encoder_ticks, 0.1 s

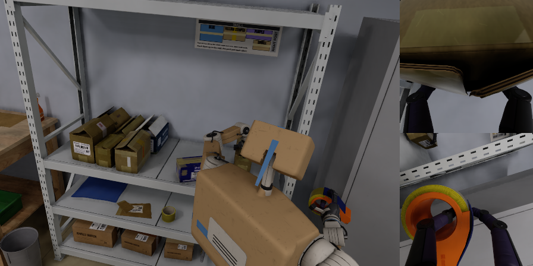R joints 20 11 -41 127 -1 -39 40, 445 17 247, 75 66 7, 16 -29 94, 20, tips 0 -23 145, 0 14 147. L joints 78 60 -63 67 -64 -46 35, 544 646 123, 48 53 -70, -74 67 0, 97, tips 0 60 146, 0 -54 147. Torso joints 489. Base. Camera -600 -496 976, 52 74 -43, 84 -54 7
2271,2174,1577,3497,2033,1603,2502,20,0,-23,145,0,14,147,2930,2731,1335,2805,1316,1527,2444,97,0,60,146,0,-54,147,489,0,0,2048

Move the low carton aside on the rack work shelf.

2271,2173,1577,3496,2033,1602,2501,5,0,6,132,0,-22,125,2911,2699,1370,2926,1163,1464,2626,83,0,43,147,0,-23,145,489,0,0,2048
